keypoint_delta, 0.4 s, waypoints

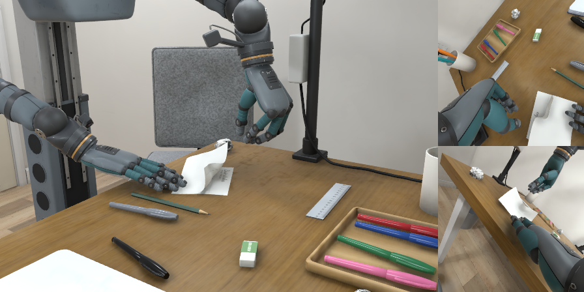R -171 383 851, 26 97 -4, 96 -26 -12, 30, tips 55 104 74, 27 143 97, 4 154 101, -18 144 99, -40 123 86. L 57 254 835, -28 93 26, -63 -38 68, 14, tips 11 -14 125, 20 -41 122, 4 -44 124, -13 -48 121, -28 -50 110. Camera 1085, 0 30 95, 100 2 0

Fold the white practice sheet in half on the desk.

R500505500507496500480506504t501500500i500500500m499490510r501501497 L486492507504508482496499498t504477499i501486503m499488501r500491500l500491500
